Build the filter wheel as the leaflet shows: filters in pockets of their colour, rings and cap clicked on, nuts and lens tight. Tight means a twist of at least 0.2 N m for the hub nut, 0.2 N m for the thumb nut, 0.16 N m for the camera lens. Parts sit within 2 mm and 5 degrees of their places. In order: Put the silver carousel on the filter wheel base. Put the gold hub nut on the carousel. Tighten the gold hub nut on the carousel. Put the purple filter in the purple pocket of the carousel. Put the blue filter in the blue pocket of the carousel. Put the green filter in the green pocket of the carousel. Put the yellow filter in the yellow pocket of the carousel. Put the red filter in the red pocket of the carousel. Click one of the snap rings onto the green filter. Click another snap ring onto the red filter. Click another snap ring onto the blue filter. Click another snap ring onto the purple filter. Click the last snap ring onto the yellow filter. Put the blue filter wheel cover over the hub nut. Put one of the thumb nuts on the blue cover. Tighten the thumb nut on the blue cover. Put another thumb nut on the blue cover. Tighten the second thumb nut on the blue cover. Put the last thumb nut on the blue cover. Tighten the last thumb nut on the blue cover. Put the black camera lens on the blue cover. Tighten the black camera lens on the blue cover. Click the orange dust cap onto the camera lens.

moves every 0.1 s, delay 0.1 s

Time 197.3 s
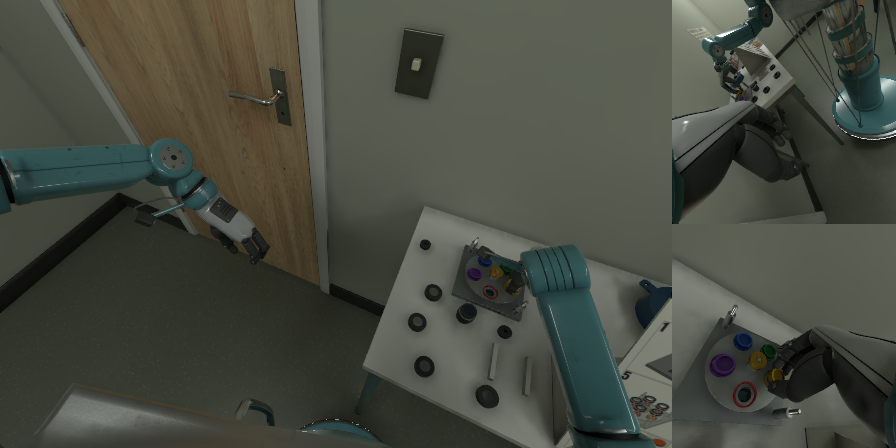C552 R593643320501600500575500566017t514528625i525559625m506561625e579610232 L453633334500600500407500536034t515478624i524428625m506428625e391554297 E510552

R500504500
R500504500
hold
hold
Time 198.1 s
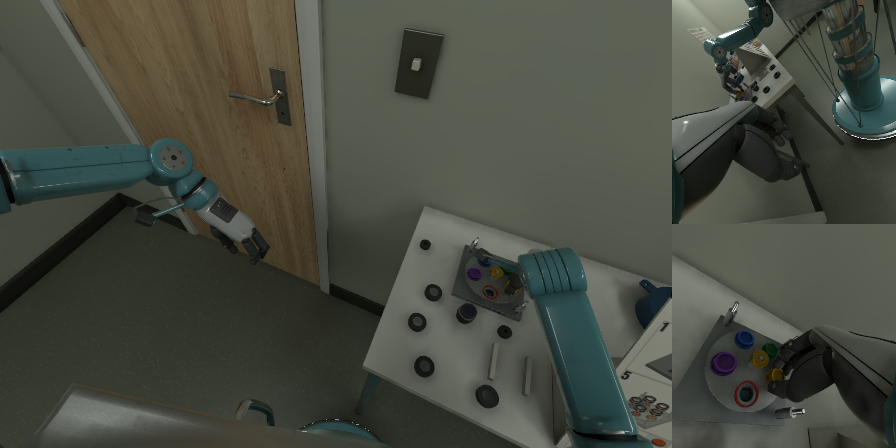C552 R593645320501600500575499566017t515528625i524559625m506560625e578610231 L453633334500600500407500536034t515478624i524428625m506428625e391554297 E510552

Rt502514497i498494498m500493497
R500502500t501506499i499497499m500497499
R500503499t500499500i500501500m500501500
hold
Rt500499500i500502500m500503501
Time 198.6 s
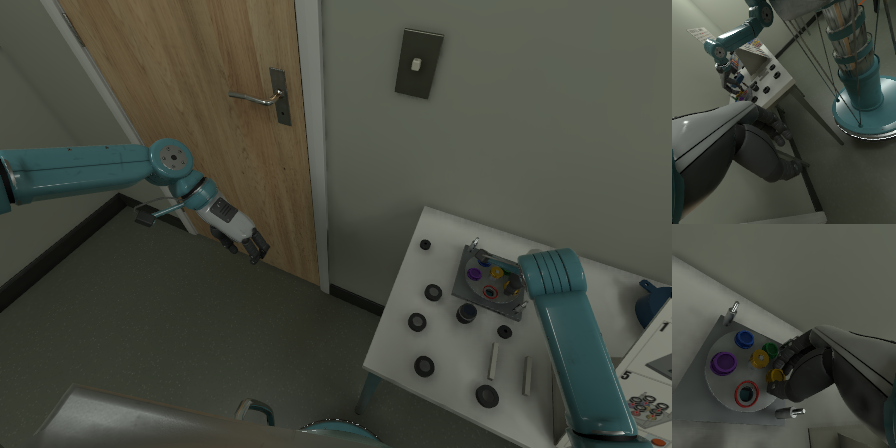C552 R593645320501600501575499566019t515526625i524560625m507561624e578610231 L453633334500600500407500536034t515478624i524428625m506428625e391554297 E510552

R500503500499500501500t500499500i500502500m500503501
Rt500497500i500506500m500507501
Rt500494499i500509500m500513501
R500502499i500508500m500515501
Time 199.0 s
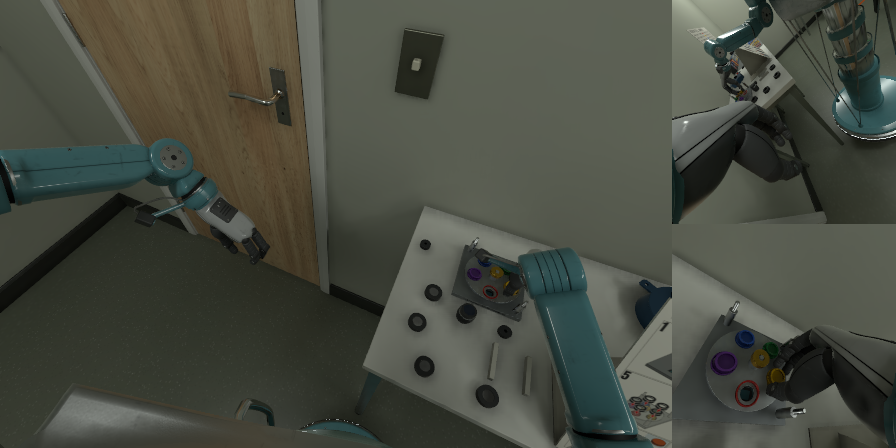C552 R593645320500600500575500566024t515524625i524564625m506562624e578610231 L453633334500600500407500536034t515478624i524428625m506428625e391554297 E510552

Rt500499499m500511501
Ri500503500m500501500
Rt501502500m500497500
hold
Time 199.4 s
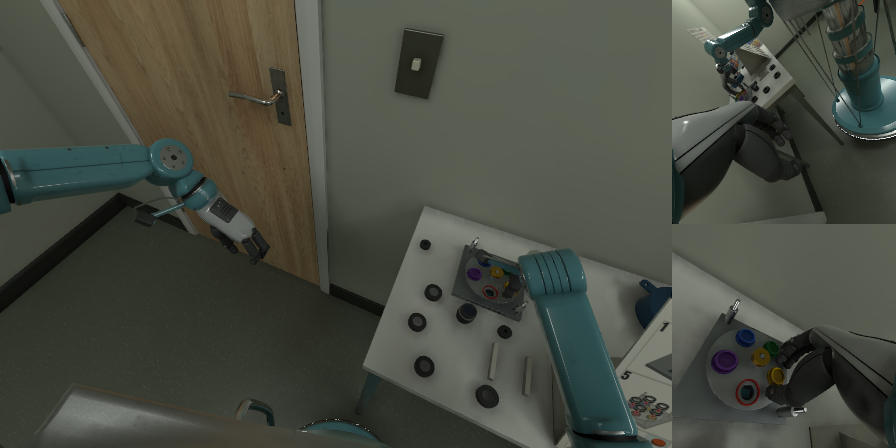C552 R593646320500600500575500566036t515521624i524571625m506574625e578610231 L453633334500600500407500536034t515478624i524428625m506428625e391554297 E510552

Rt500501500
Rt500503500i499499500
R500494500t501508499i499496500m500497500
R500486500500499500500t500500501i499500500m500500501
R500473501500497500500t500498500i500501500
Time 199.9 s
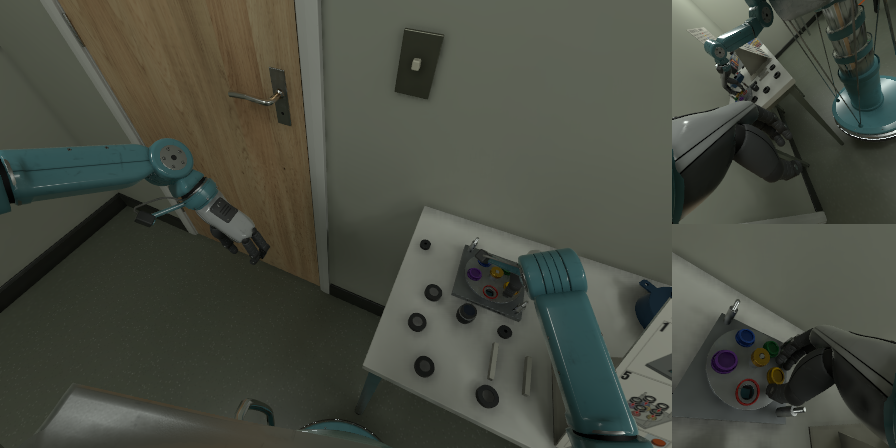C552 R593645320500600500575500566031t515524624i524570625m506571625e578610231 L453633334500600500407500536034t515478624i524428625m506428625e391554297 E510552

R501463500500495500500m500501500
R506456497500489500500
R514453494500483500500t500499500
R524457489500478500500
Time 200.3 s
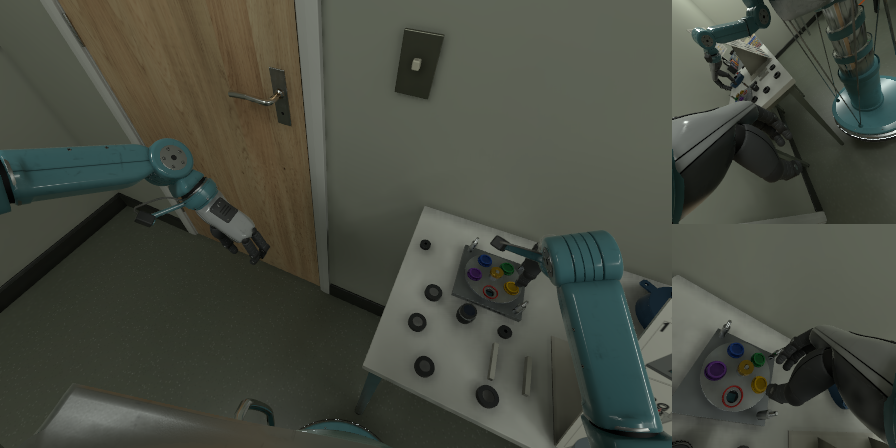C552 R594630319500600500568500573034t515523624i524571625m506571625e583608233 L453633334500600500407500536034t515478624i524428625m506428625e391554297 E510552

R534465485499476500500
R539471482499475500500
R541473481500475500500
R540471482500475501500
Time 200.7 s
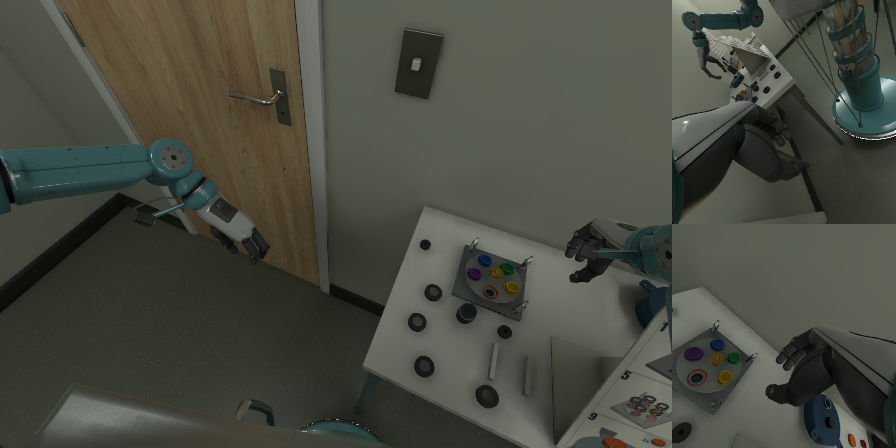C552 R606615313501600499540500592034t515522624i524571625m506571625e599601228 L453633334500600500407500536034t515478624i524428625m506428625e391554297 E510552

R537468485500475501500
R529461491500475500500
R520455498500475500500
R512449504500479501500
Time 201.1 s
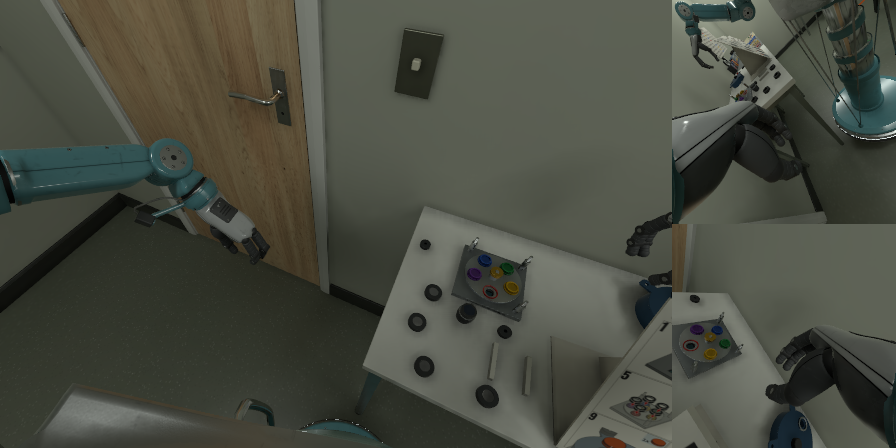C552 R622600307501600500504500600034t515522624i524571625m506571625e613590223 L453633334500600500407500536034t515478624i524428625m506428625e391554297 E510552

R507446509500485501500
R505451511500491500500
R504459511
R503470508e510475512
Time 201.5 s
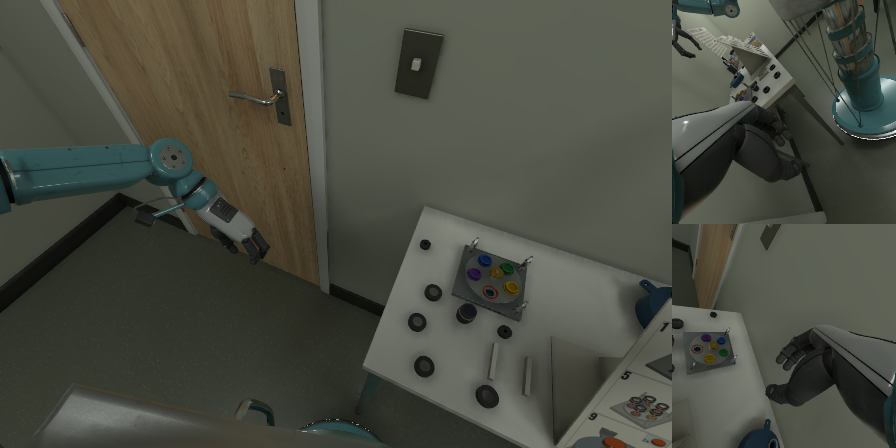C552 R626579310500600500480500598034t515522624i524571625m506571625e623575233 L453633334500600500407500536034t515478624i524428625m506428625e391554297 E510552

R503481505e508481503
R502491502e504490500
hold
hold
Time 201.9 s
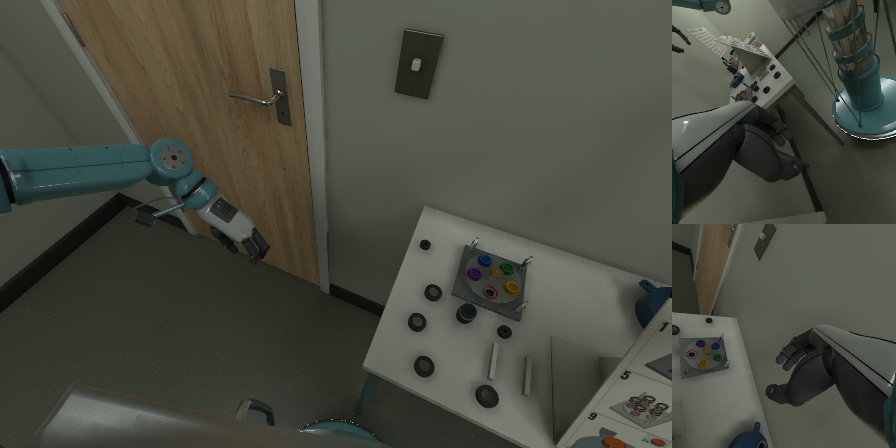C552 R627570313500600500479500598034t515522624i524571625m506571625e626567236 L453633334500600500407500536034t515478624i524428625m506428625e391554297 E510552

hold
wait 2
R499501500
hold
hold
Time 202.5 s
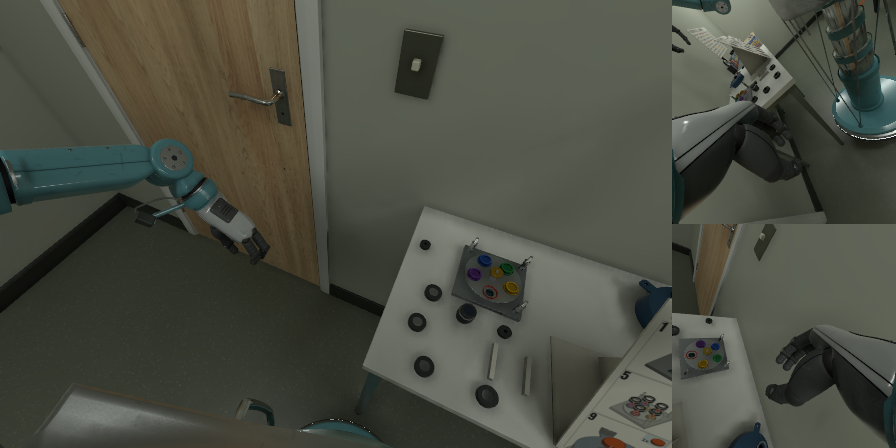C552 R627570313500600500479500598034t515522624i524571625m506571625e626567236 L453634334500600500407500536034t515478624i524428625m506428625e391554297 E510552

hold
B501496495
B501488484
B502478470
B503468457
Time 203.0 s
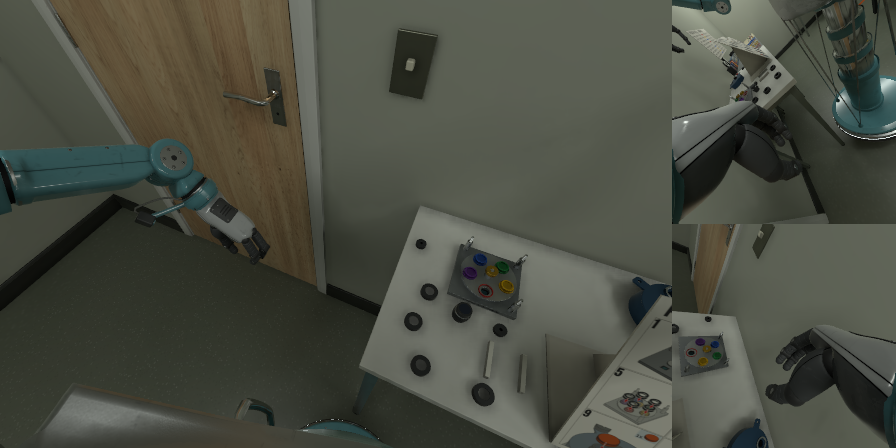C552 R627569312501600500479500598034t515522624i524571625m506571625e627567236 L453634334501600500407501536035t515478624i524428625m506428625e392554297 E510552

B504460447
B504454439
B504450433
B503447429
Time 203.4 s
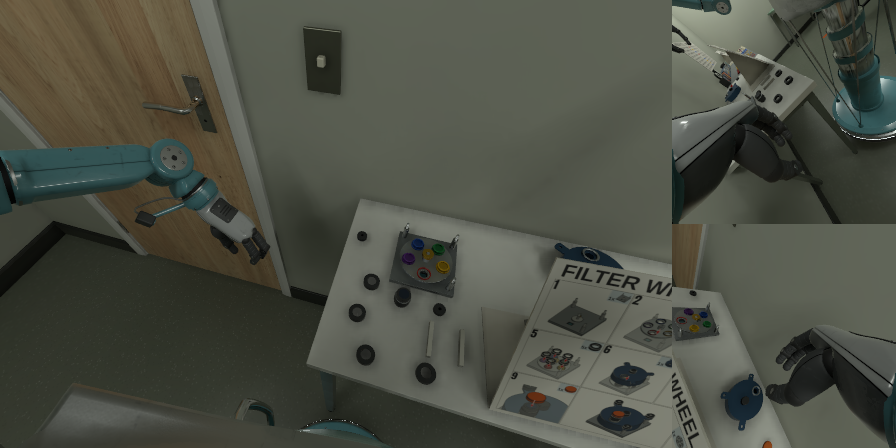C552 R627570312500600500479500598034t515522624i524571625m506571625e626567236 L453634333500600500407500536035t515478624i524428625m506428625e392554297 E510552

B503446428
B503447430
B504451434
B503456440
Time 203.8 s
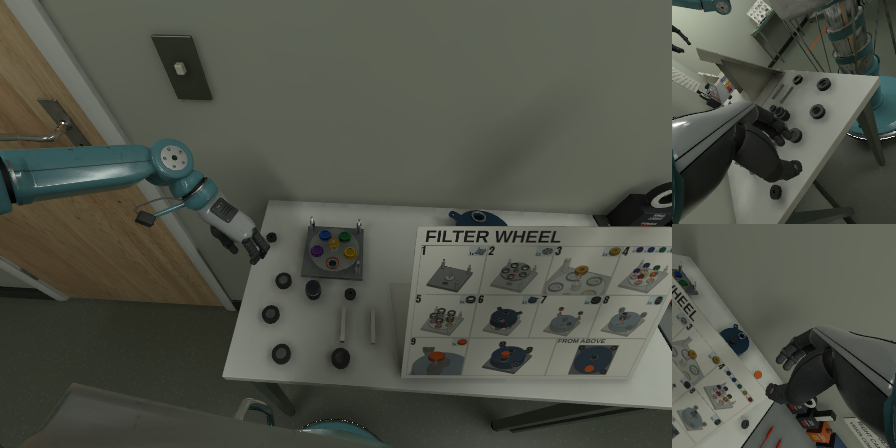C552 R627570313500600500479500598034t515522624i524571625m506571625e625567236 L453634334500600500407500536035t515478624i524428625m506428625e391554297 E510552

B503463449
R498499500 B503471460
B502480472
B501489486
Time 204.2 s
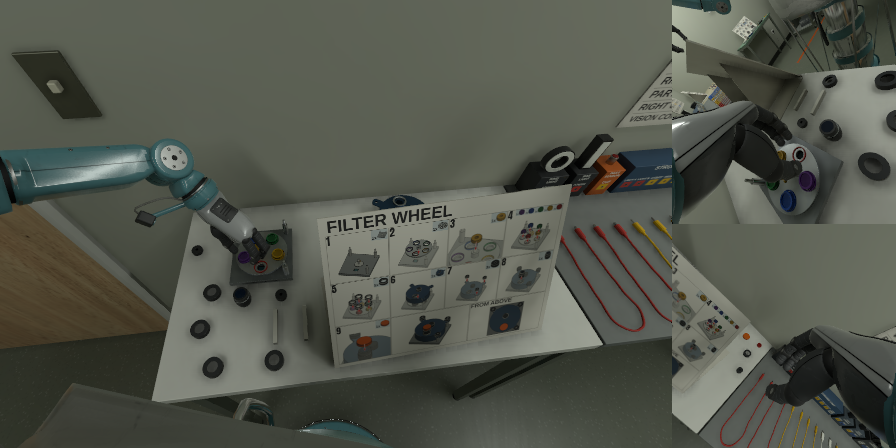C552 R627570313500600500479500598034t515522624i524571625m506571625e625567236 L453633334500600500407500536035t515478624i524428625m506428625e391554297 E510552

B502496493
B506495488
B512488476
B518479462
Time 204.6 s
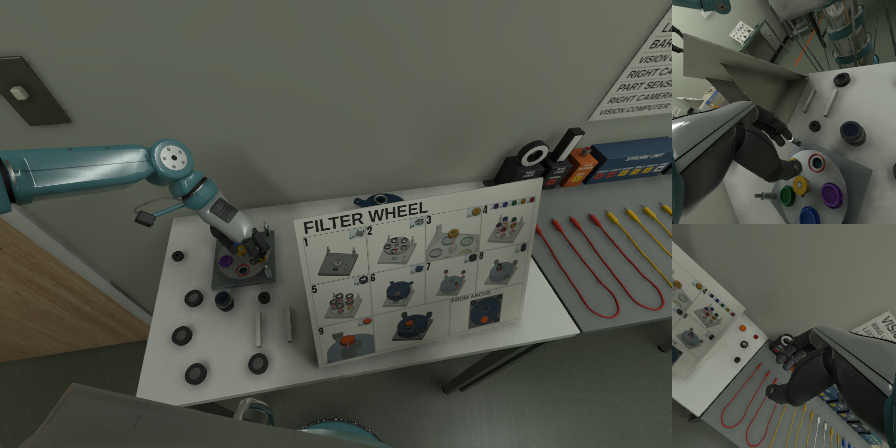C552 R627569313501600500479500598034t515522624i524571625m506571625e626567237 L453634334500600500407500536035t515478624i524428625m506428625e392554297 E510552

B523473451
B527468442
B530464435
B532462429
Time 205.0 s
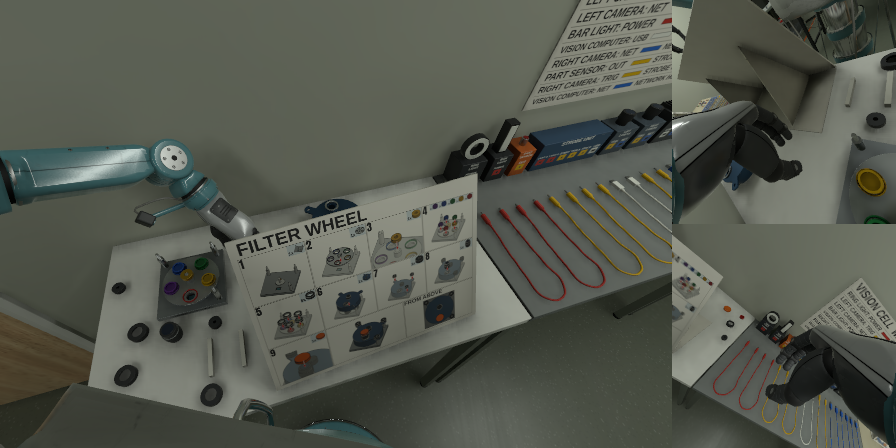C552 R627570313500600500479500598034t515522624i524571625m506571625e626567236 L453634334500600500407500536035t515478624i524428625m506428625e392554297 E510552

B532460427
B532460427
B531462430
B529465435
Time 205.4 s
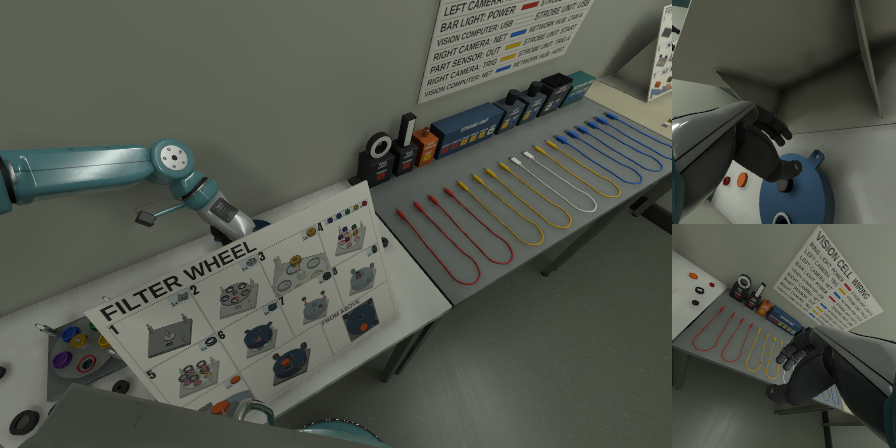C552 R627570313500600500479500598034t515522624i524571625m506571625e625567236 L453634334500600500407500536035t515478624i524428625m506428625e391554297 E510552

B526469442
B522474451
B517480462
B512487474
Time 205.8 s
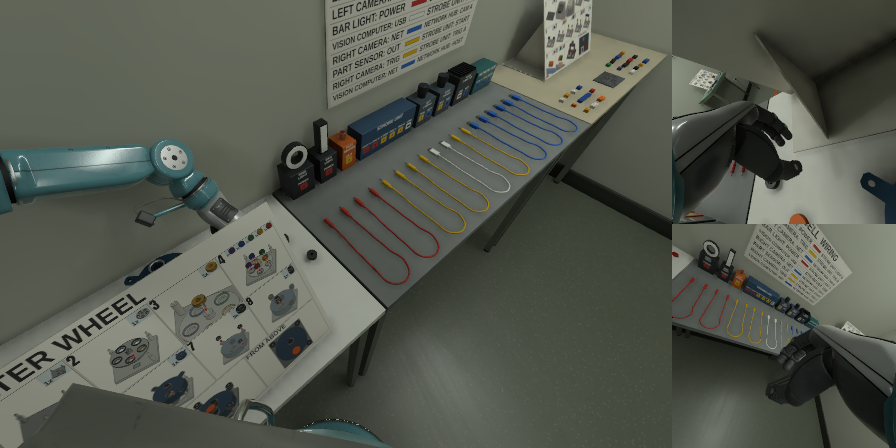C552 R627570313500600500479500598034t515522624i524571625m506571625e625567236 L453634333500600500407500536035t515478624i524428625m506428625e391554297 E510552

B506494487
hold
hold
hold
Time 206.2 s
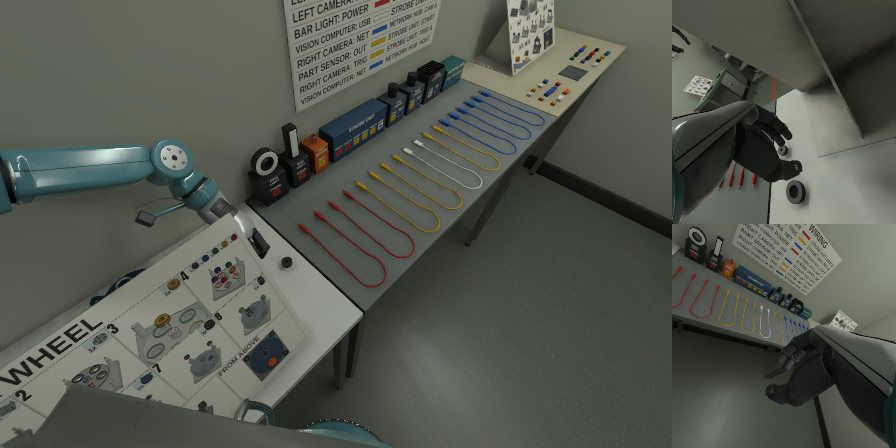C552 R627570313500600500479500598034t515522624i524571625m506571625e625567236 L453634334500600500407500536035t515478624i524428625m506428625e391554297 E510552

hold
hold
hold
L500500500500499500500
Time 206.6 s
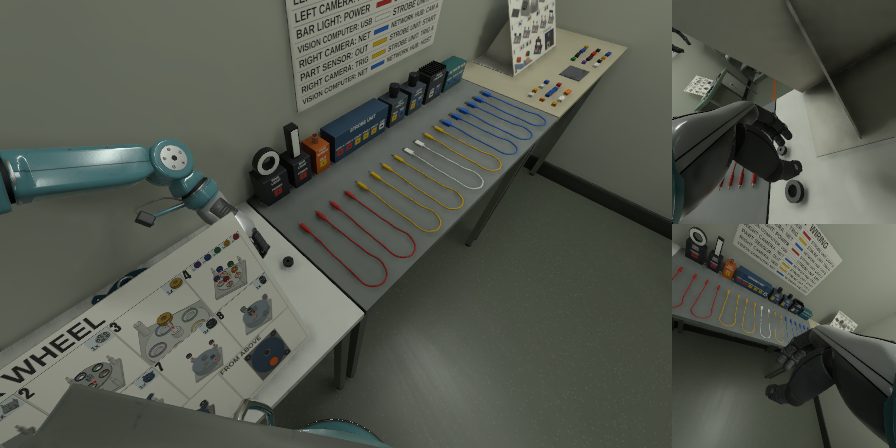C552 R627570313500600500479500598034t515522624i524571625m506571625e625567236 L453634334500600500407500536035t515478624i524428625m506428625e391554297 E510552

L500500500500493500500
L499500501500486500500
L495500504500478500500
L489501510500472500500
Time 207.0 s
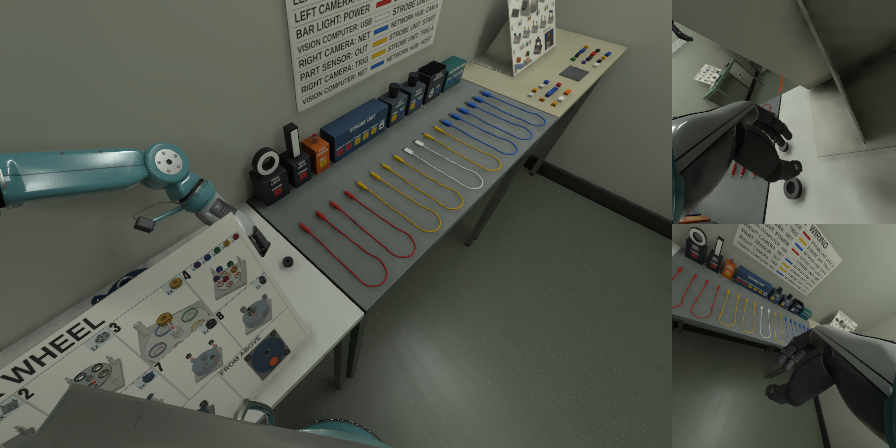C552 R627570313500600500479500598034t515522624i524571625m506571625e625567236 L453633334500600500403500522035t515478624i524428625m506428625e389553296 E510552

L484501516500469500500
L480501520500468500500e489493490
L478501522500468500500e491491492
L477501523501468500500
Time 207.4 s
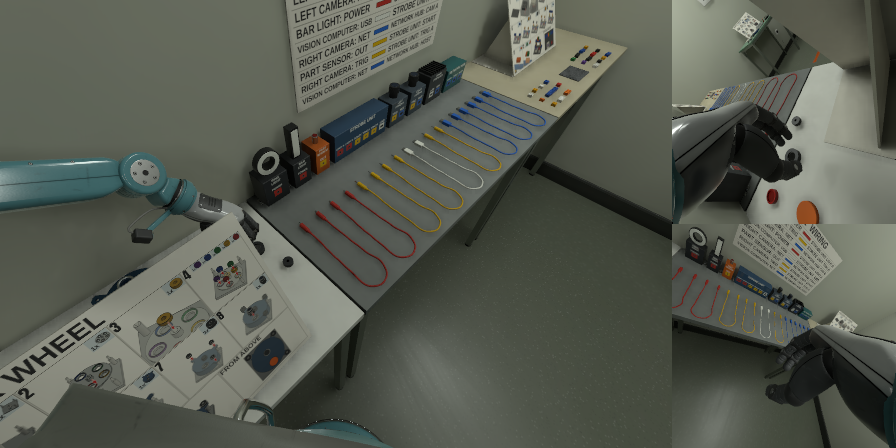C552 R627570313500600500479500598034t515522624i524571625m506571625e626567236 L446634341500600500403500477035t515478624i524428625m506428625e384551290 E510552

L477502523501468500500
L478502522500469500500
L481502521500470500500
L485502519500471500500
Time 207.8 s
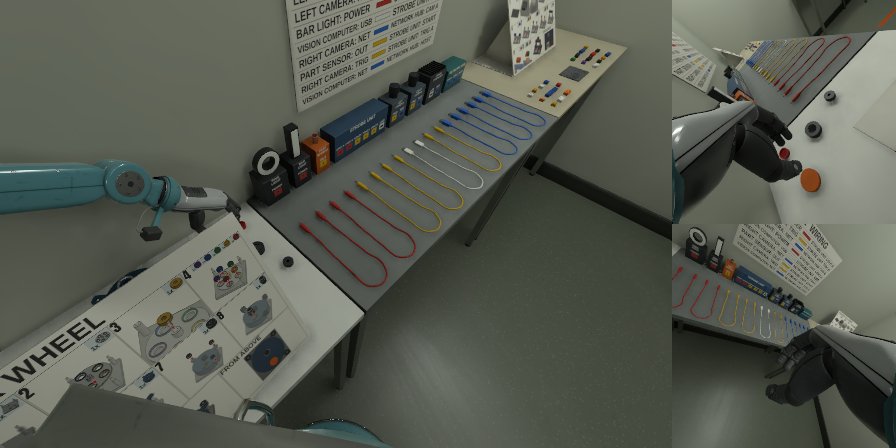C552 R627570313500600500479500598034t515522624i524571625m506571625e626567236 L436635351500600500424500435035t515478624i524428625m506428625e382548288 E510552

L490502516500471500500e500507498
L493502515500470500500e499516495
L497503515501469501500e503518499
L507504516501468501500e511517508
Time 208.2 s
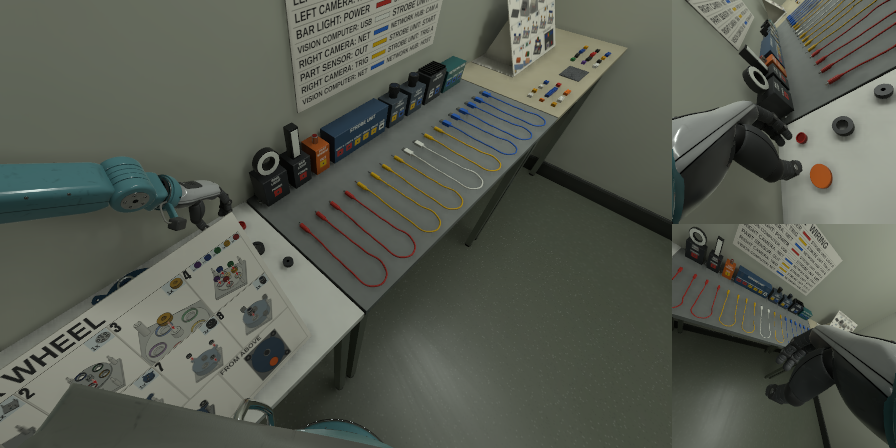C552 R627570313500600500479500598034t515522624i524571625m506571625e626567236 L432636358500600499458499409035t515478624i524428625m506428625e382550288 E510552

L516506519501474500500
L522510521501485500500
L518512517
L509513509
